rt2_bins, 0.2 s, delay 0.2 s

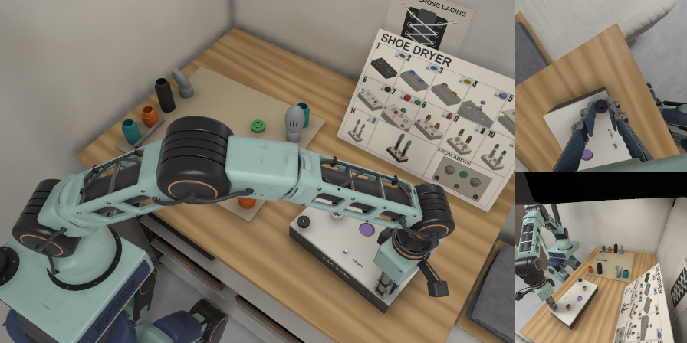R 300 -549 885, 0 0 -100, -94 35 0, 26. Base. Camera -115 -528 1746, 49 33 -81, 52 -86 -4

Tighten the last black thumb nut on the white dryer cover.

0 128 128 128 128 128 43 228 128 128 128
